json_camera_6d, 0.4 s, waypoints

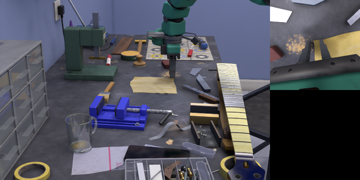R 142 -64 1538, 1 93 37, -2 37 -93, 27. Camera 527, -1 -93 -37
{"arm": {"position": [0.142, -0.064, 1.538], "rotation": [1.000, -0.001, -0.025, -0.023, 0.371, -0.928], "gripper": 0.027}}

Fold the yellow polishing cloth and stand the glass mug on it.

{"arm": {"position": [0.142, -0.053, 1.544], "rotation": [1.000, -0.001, -0.025, -0.023, 0.370, -0.929], "gripper": 0.027}}
